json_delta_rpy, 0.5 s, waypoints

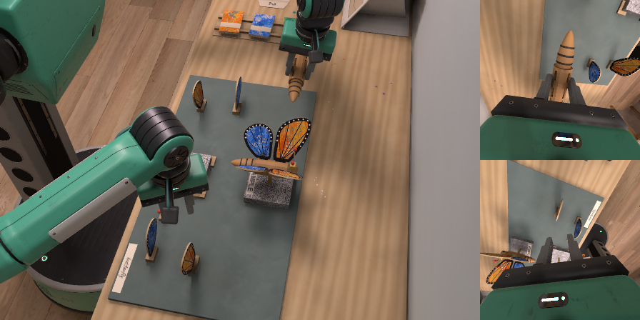R 493 -346 212, -1 4 -100, -85 -52 -1, 30. L 626 90 171, -15 5 -99, -99 -8 14, 33. Camera 738 -798 1015, -17 58 -80, 97 26 -1

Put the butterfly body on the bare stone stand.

{"right": {"position": {"x": 15.0, "y": -11.9, "z": -62.4}, "rotation": {"roll": 0.6, "pitch": 0.9, "yaw": -26.9}}, "left": {"position": {"x": -90.2, "y": -67.5, "z": 29.6}, "rotation": {"roll": -2.7, "pitch": -2.0, "yaw": -33.3}, "grip": 0.00}}
